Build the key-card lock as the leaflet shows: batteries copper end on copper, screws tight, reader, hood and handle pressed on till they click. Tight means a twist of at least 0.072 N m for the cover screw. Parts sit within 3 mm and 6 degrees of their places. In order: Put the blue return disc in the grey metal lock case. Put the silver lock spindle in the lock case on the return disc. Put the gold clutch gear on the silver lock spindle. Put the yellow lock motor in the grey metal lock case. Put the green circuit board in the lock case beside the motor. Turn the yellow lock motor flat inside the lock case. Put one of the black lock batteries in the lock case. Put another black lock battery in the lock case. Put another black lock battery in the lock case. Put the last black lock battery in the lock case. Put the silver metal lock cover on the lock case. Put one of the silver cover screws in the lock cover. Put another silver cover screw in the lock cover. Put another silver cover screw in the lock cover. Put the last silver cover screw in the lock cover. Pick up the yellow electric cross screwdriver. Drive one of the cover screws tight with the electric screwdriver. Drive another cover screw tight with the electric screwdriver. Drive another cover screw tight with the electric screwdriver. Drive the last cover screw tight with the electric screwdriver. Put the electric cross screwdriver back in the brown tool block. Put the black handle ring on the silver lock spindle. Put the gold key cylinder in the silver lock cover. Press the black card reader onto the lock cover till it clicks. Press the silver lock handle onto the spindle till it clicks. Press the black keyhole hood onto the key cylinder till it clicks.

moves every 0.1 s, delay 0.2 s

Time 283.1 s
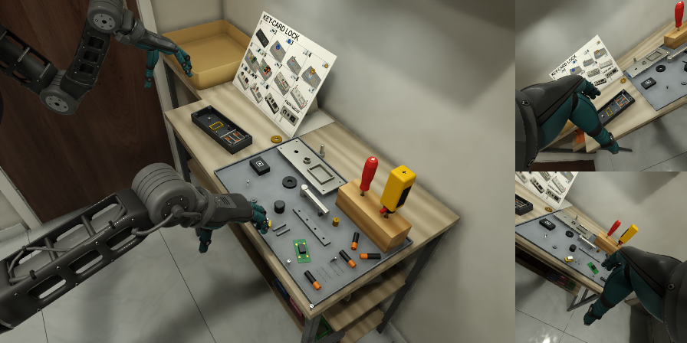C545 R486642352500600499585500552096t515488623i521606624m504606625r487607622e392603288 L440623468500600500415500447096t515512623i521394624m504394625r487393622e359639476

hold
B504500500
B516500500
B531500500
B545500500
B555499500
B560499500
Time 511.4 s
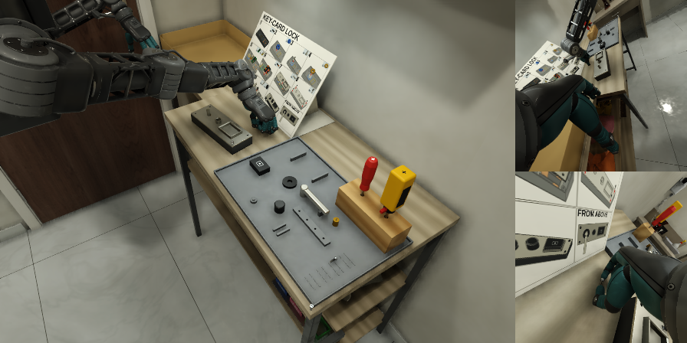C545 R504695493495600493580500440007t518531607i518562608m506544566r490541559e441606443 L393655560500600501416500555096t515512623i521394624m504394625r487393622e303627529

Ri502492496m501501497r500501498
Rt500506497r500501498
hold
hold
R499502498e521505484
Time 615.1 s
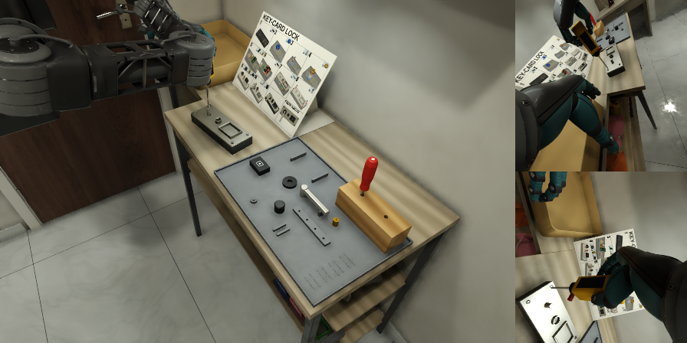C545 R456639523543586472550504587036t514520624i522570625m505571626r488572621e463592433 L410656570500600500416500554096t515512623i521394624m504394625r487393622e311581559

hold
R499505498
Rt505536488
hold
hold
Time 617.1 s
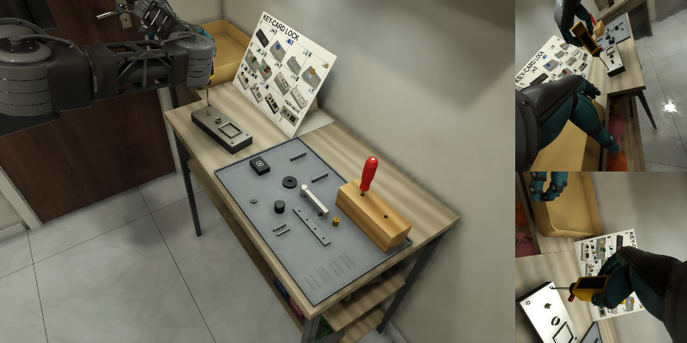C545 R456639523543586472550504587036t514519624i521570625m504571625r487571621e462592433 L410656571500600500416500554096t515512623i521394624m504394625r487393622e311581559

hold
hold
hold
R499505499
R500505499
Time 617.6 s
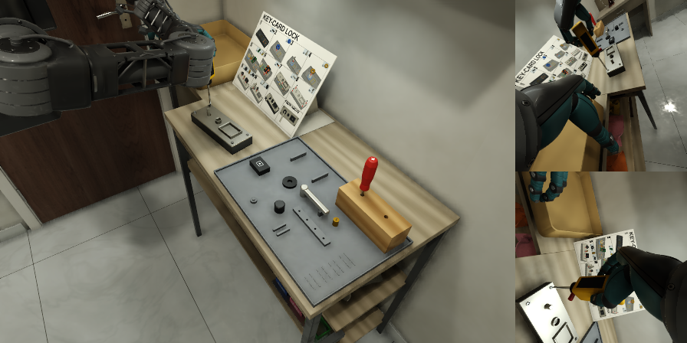C545 R456639523543586472550503587036t516519624i521570625m504570625r488570621e462592433 L410656571500600500416500554096t515512623i521394624m504394625r487393622e311581559

R500505499
hold
hold
hold
R499505498
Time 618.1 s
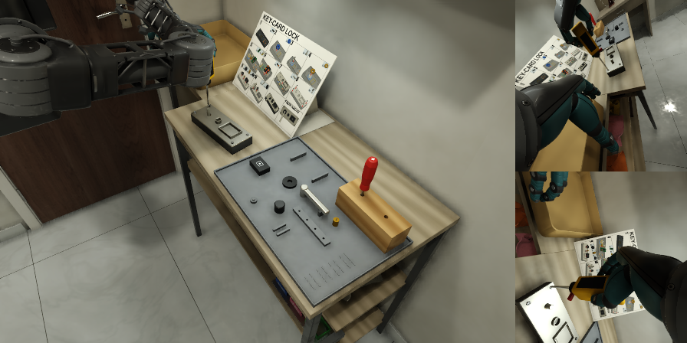C545 R456639524543586472550504587036t515519624i521570625m504571625r488571621e462593433 L410656571500600500416500554096t515512623i521394624m504394625r487393622e311581559

hold
hold
hold
R500505499
R500505499
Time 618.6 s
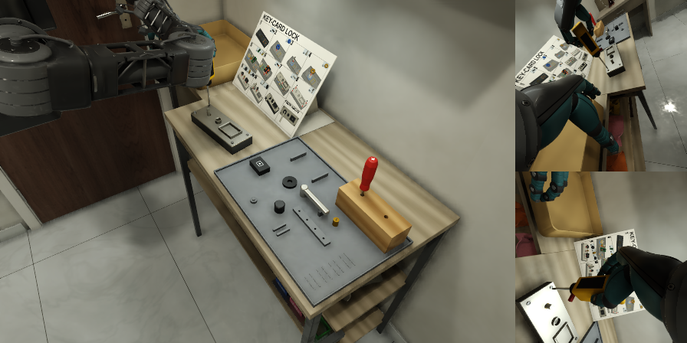C545 R456640523543586472550504587036t515519624i521570625m505571625r488571621e462593433 L410656571500600500416500554096t515512623i521394624m504394625r487393622e311581559

hold
hold
hold
hold
hold
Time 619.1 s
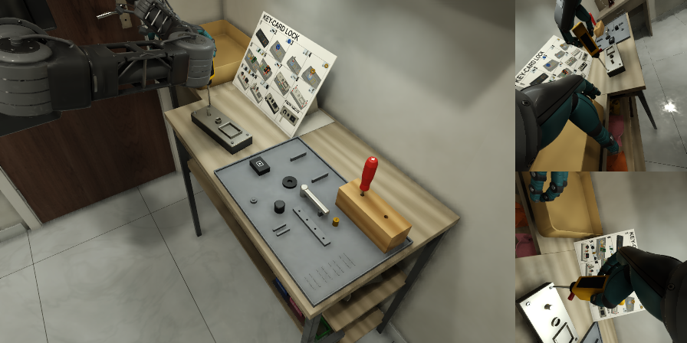C545 R456640524543586472550503587036t516519624i521570625m504570625r488570621e462593433 L410656571500600500416500554096t515512623i521394624m504394625r487393622e311581559

R499505498
hold
R500505499
hold
hold
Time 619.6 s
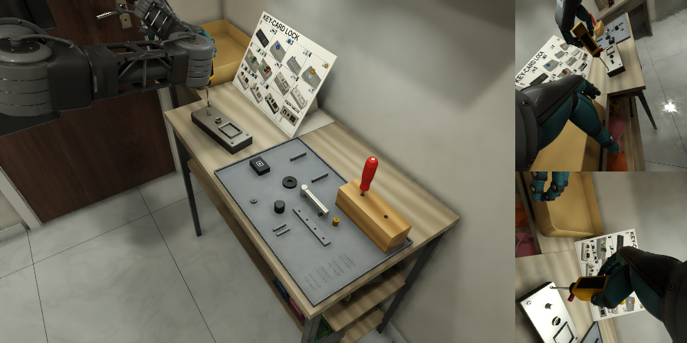C545 R456640523543586472550504587036t515519624i521570625m504571625r488571621e462593433 L410656571500600500416500554096t515512623i521394624m504394625r487393622e311581559

hold
R499505498
hold
hold
hold
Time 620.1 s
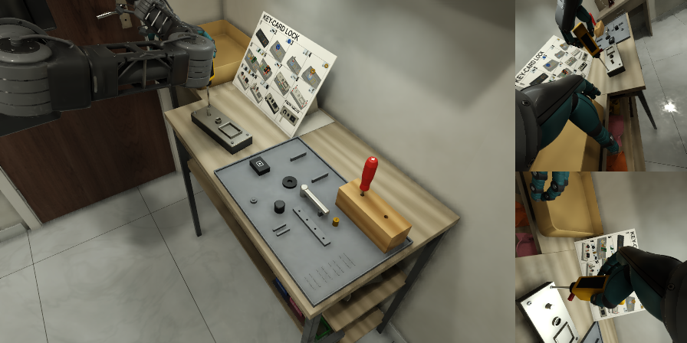C545 R456640523543586472550504587036t516519624i521570625m505571625r488570621e462593433 L410656571500600500416500554096t515512623i521394624m504394625r487393622e311581559

hold
hold
hold
hold
hold
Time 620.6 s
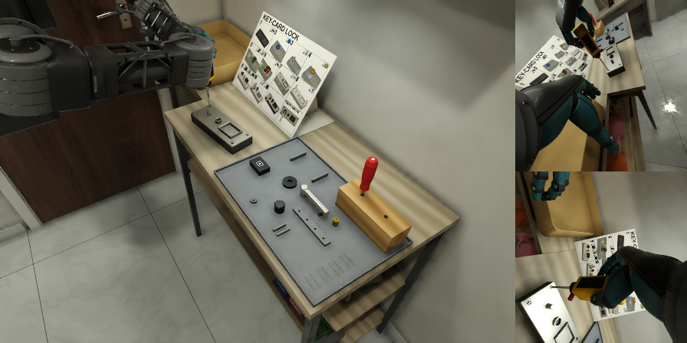C545 R456640523543586472550504587036t516519624i521570625m505571625r488571621e462593433 L410656571500600500416500554096t515512623i521394624m504394625r487393622e311581559

hold
hold
R500504499
R500505500
R500505499
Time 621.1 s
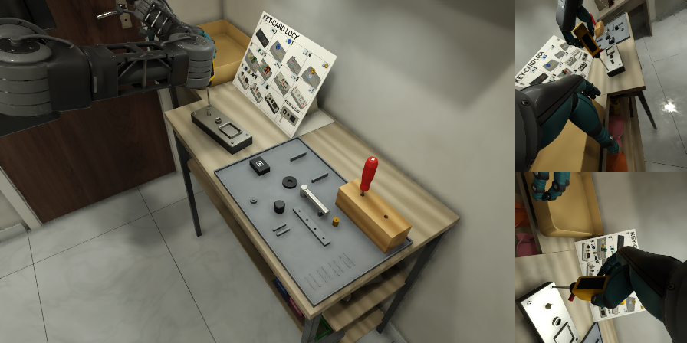C545 R456641523544586472549503587036t513519624i521569625m505570625r488571621e462593433 L410656571500600500416500554096t515512623i521394624m504394625r487393622e311581559

Ri499483495r500495499
Rt510538487m500491498
hold
Rt513539487i499486496m499492498r500496499
hold
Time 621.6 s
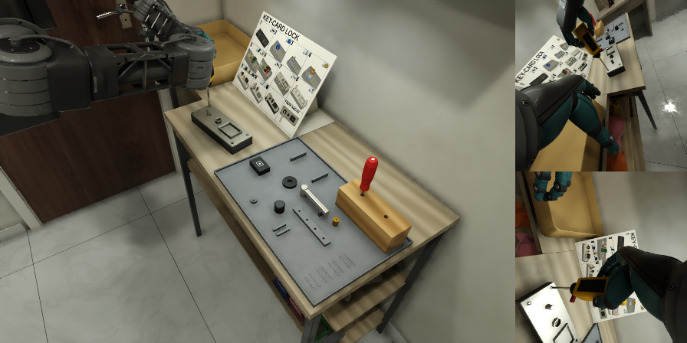C545 R456641523544586473548503588036t510517624i521566624m505569624r488571621e463593433 L410656570500600500416500554096t515512623i521394624m504394625r487393622e311581559

hold
Rt514540487m500492499r500496500
hold
R500504499t515540487
hold
Rt516540486
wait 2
R499503498499498501500t517540486
R499503497499493501500
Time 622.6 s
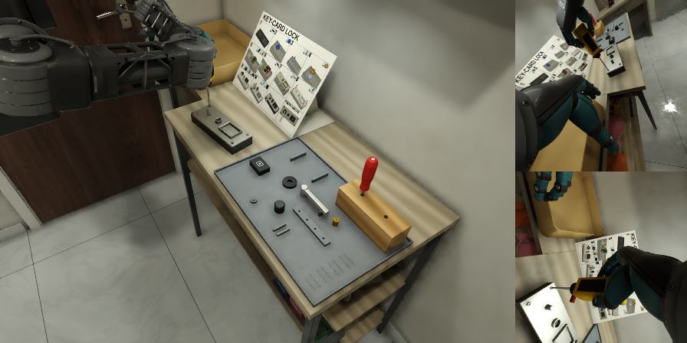C545 R456641524544586473547503588036t511517624i520567624m504570625r488572621e463593433 L410656571500600500416500554096t515512623i521394624m504394625r487393622e311581559

R499503496500490501500
R498502497500491501500e509497491
R499501498499494501500i500482495m500491497r499496499
R499501499499497501500
R499501499500499500500t510537487i499480494m500490497r500496499
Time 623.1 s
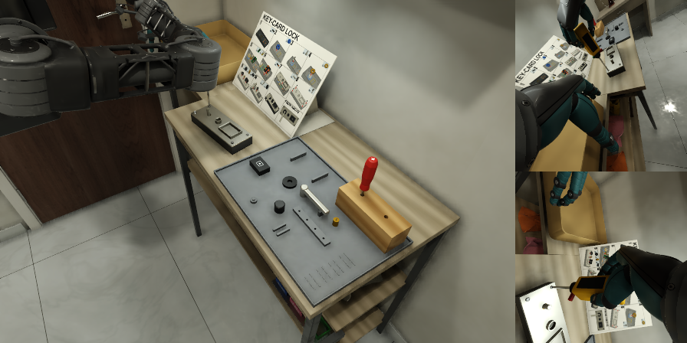C545 R456640523548586481532504595036t517519624i521570625m504571625r487571621e467592429 L410656570500600500416500554096t515512623i521394624m504394625r487393622e311581559

R499501499501499500500
R499501499501498500500
R500501499500498500500t508537487
R500501499500498500500
R500501499500498500500t506536488
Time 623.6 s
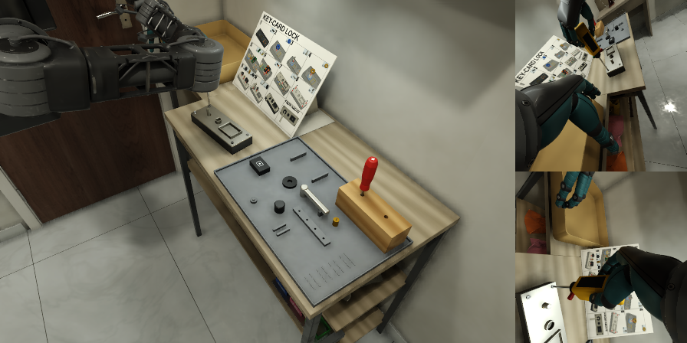C545 R455640523548586483527504596036t519520624i520570625m504570625r487570621e468592427 L410656570500600500416500554096t515512623i521394624m504394625r487393622e311581559

R500501499501498500500
R500501500501498500500
R500501500501498500500t504536488r500497500
R500501500500497500500
R500501500500497500500
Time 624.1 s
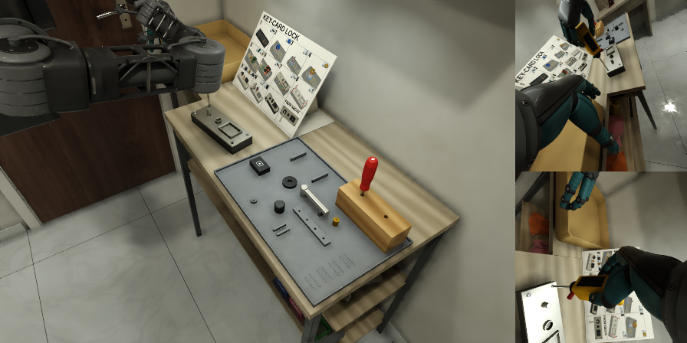C545 R455640523549586485523504597035t519520624i520571625m503570625r487569621e469592426 L410656570500600500416500554096t515512623i521394624m504394625r487393622e311581559

R500500499501497500500t502535488r501496499
R500501499501497500500
R500501500501497500500
Rt500535488i501478493r500496499
hold
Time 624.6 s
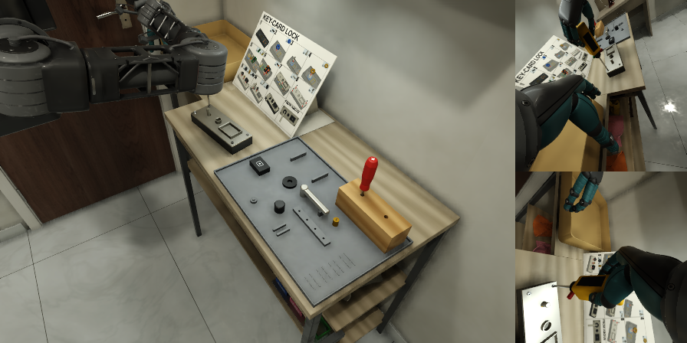C545 R455640522549586488517504598035t520520624i520571625m503570625r487569621e470592424 L410656570500600500416500554096t515512623i521394624m504394625r487393622e311581559

hold
R497492498500503499500
R492484495500508499500t499535488
R486483493501513499500
R483488490501517499500
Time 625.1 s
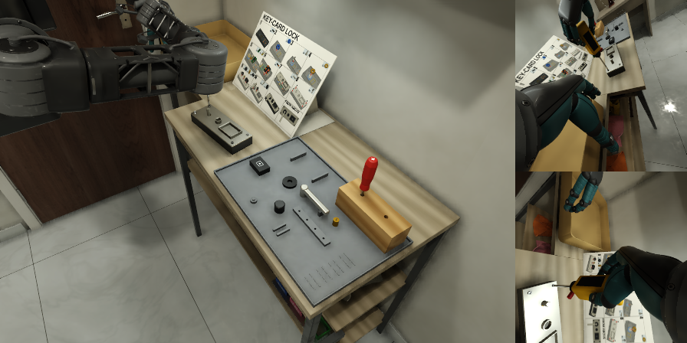C545 R454637521549586485522504597035t519520624i521571626m503570625r487569621e470591425 L410656570500600500416500554096t515512623i521394624m504394625r487393622e311581559

R481492488500518499500e487499516
R482494489500517499500t498535488m501490496e486498517
R489499493500512499500
R495504497
R499504499t497535488
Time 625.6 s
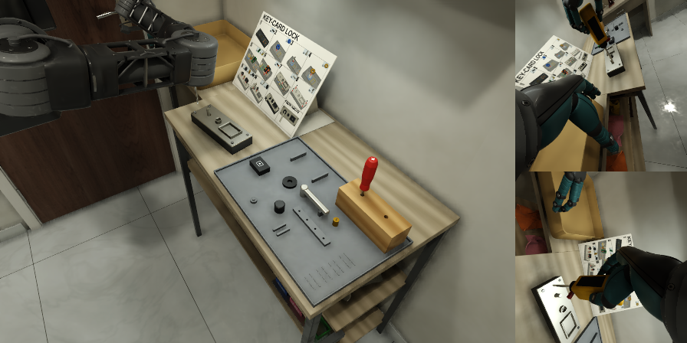C545 R445634516544585473549503587035t518520624i521571626m504570625r487569621e464591432 L410656571500600500416500554096t515512623i521394624m504394625r487393622e311581559

R500502500
hold
hold
hold
hold
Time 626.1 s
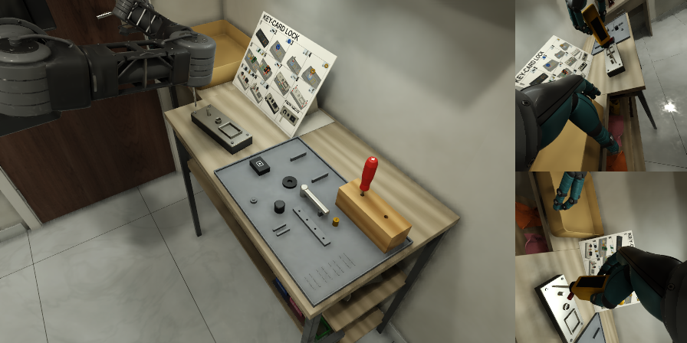C545 R445635515544585472549503587036t516520624i521571625m504571625r487570622e464592432 L410656570500600500416500554096t515512623i521394624m504394625r487393622e311581559

hold
R496500495
R493502491t498535488r501495499
R495504492
R500505498
R502504501
R502503501
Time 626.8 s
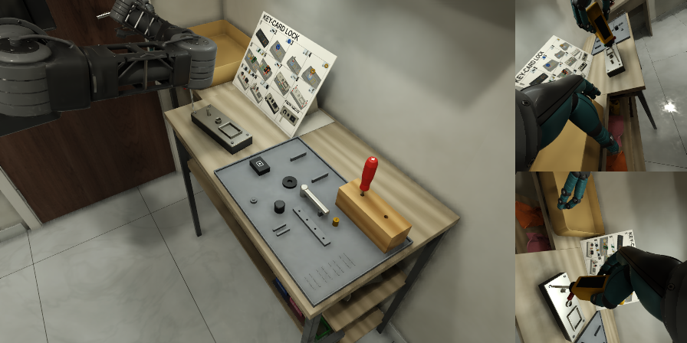C545 R443637512544585472549503587036t515520624i521570625m504571625r488571622e464593431 L410656570500600500416500554096t515512623i521394624m504394625r487393622e311581559

R502503500
R502503500
R501504500
R500505500
hold
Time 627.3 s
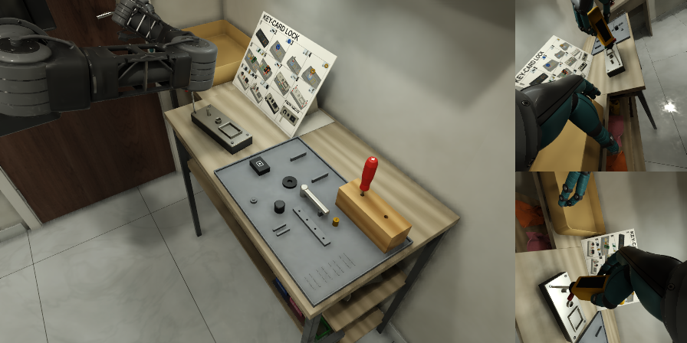C545 R444639513544585472549503587036t514520624i521570625m504571625r488571622e464594431 L410656570500600500416500554096t515512623i521394624m504394625r487393622e311581559

Rt501535489i499480494r501493498
hold
hold
hold
R499502499
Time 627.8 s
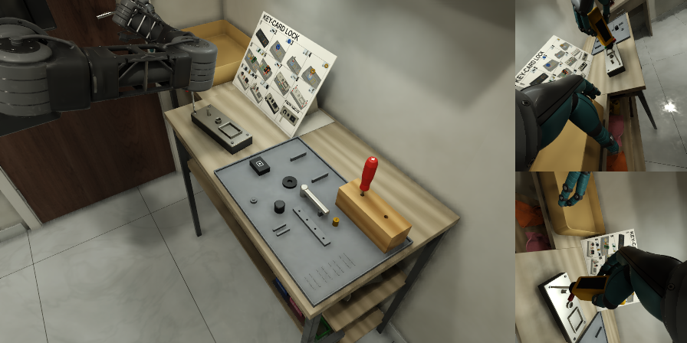C545 R444639513545585472549502587036t513519624i521570625m504571625r488571621e464594431 L410656571500600500416500554096t515512623i521394624m504394625r487393622e311581559

Rt502536488i499481494r500495499
R498503499
hold
hold
hold
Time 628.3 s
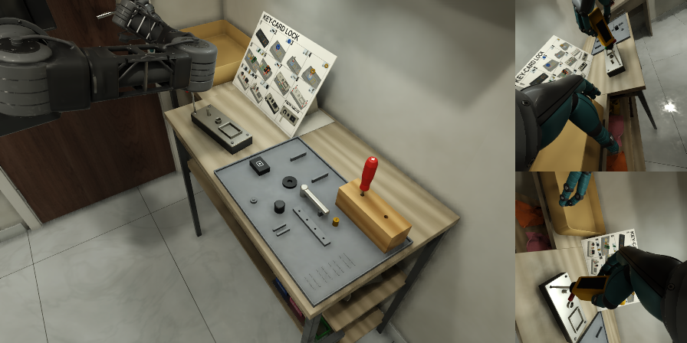C545 R444639513545585473549502587036t513519624i520570625m504570625r487571621e464594431 L410656571500600500416500554096t515512623i521394624m504394625r487393622e311581559

hold
hold
Rt503536488m501490497
R500503499
hold
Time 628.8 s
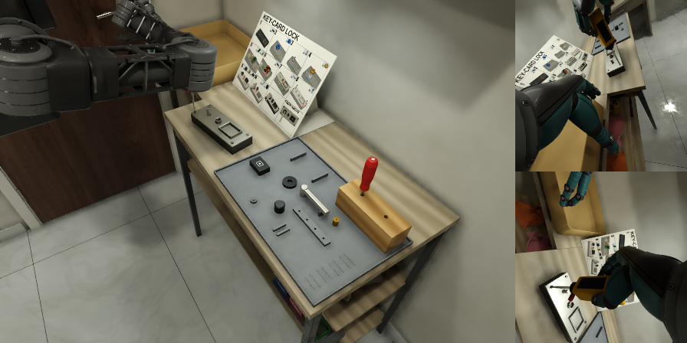C545 R444640513545585472549502587036t513519624i520570625m504570625r487571621e464594431 L410656571500600500416500554096t515512623i521394624m504394625r487393622e311581559

hold
hold
hold
hold
hold
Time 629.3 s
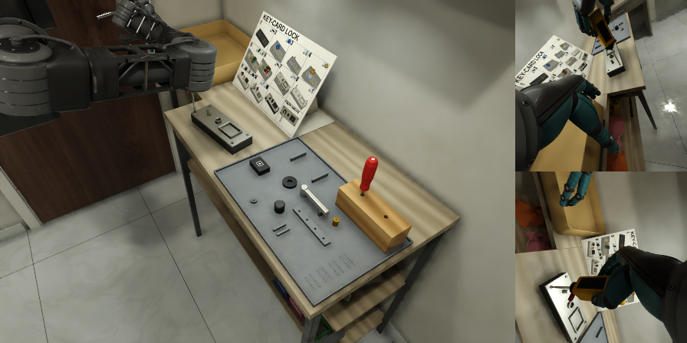C545 R444640513545585472549502587036t513519624i520570625m504571625r487571621e464594431 L410656571500600500416500554096t515512623i521394624m504394625r487393622e311581559

Rt504536488m500490497
hold
R500503499
hold
hold
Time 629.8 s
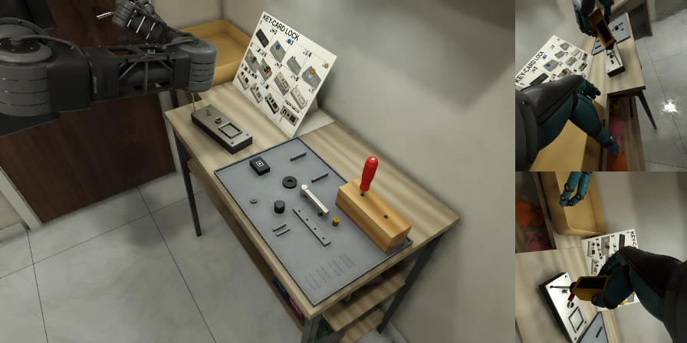C545 R444640513545585472549502587036t514519624i520570625m504570625r487571621e464594431 L410656571500600500416500554096t515512623i521394624m504394625r487393622e311581559

R499504499
hold
hold
hold
hold
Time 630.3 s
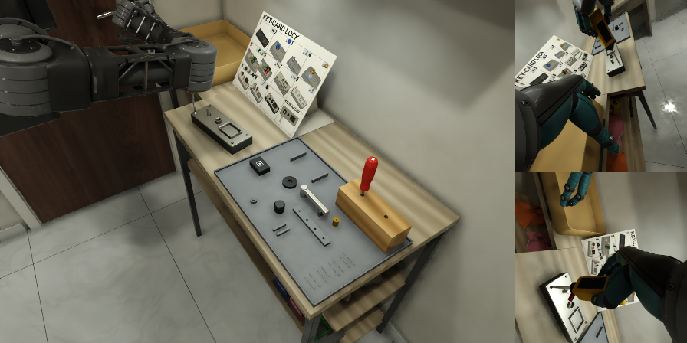C545 R444640513545585472549502587036t514519624i520570625m504570625r487571621e464594431 L410656571500600500416500554096t515512623i521394624m504394625r487393622e311581559

hold
hold
R500504498
hold
hold
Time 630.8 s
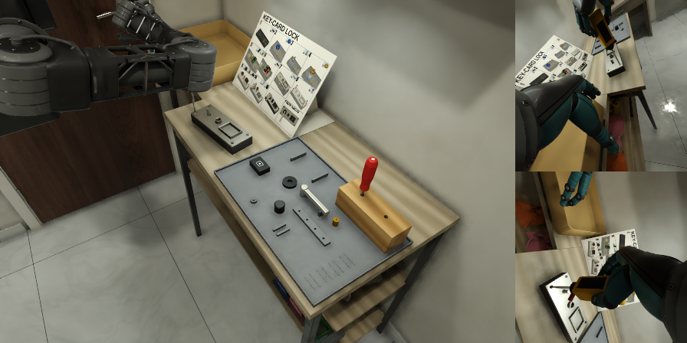C545 R444640513545585472549502587036t514519624i520570625m504570625r487571621e464594431 L410656571500600500416500554096t515512623i521394624m504394625r487393622e311581559

Rt505536488
hold
hold
R500504499
hold
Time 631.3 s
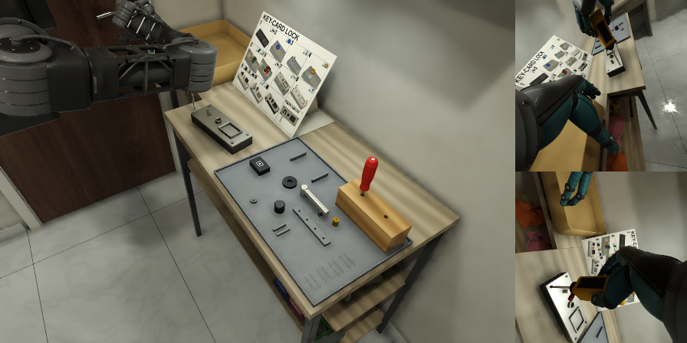C545 R444640513545585472549502587036t514519624i520570625m504570625r487571621e464594431 L410656571500600500416500554096t515512623i521394624m504394625r487393622e311581559

hold
hold
hold
hold
hold
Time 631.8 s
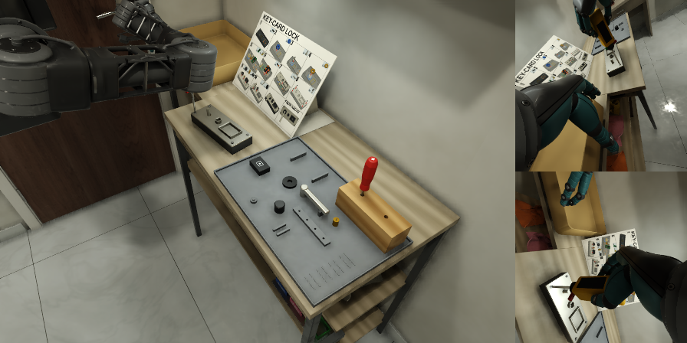C545 R444640513545585472549503587036t514519624i520570625m504570625r487570621e464594431 L410656571500600500416500554096t515512623i521394624m504394625r487393622e311581559

hold
hold
hold
hold
hold
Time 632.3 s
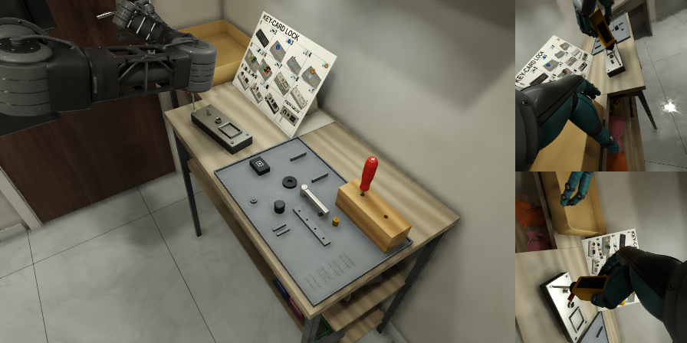C545 R444640513544585472549503587036t515519624i520570625m504570625r487570621e464594431 L410656571500600500416500554096t515512623i521394624m504394625r487393622e311581559

hold
hold
hold
hold
R500504499
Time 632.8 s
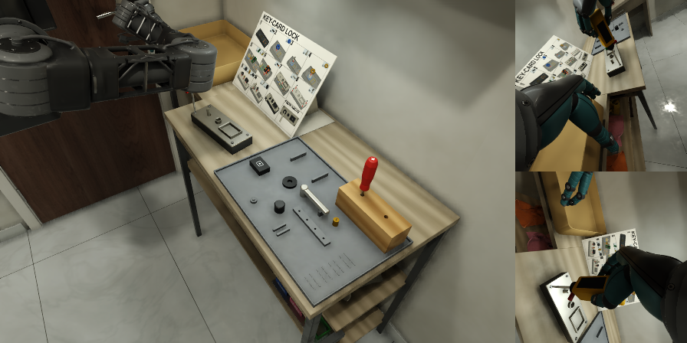C545 R444640513544585472549503587036t515519624i520570625m504570625r487570621e464594431 L410656571500600500416500554096t515512623i521394624m504394625r487393622e311581559

R500505499
hold
hold
hold
hold
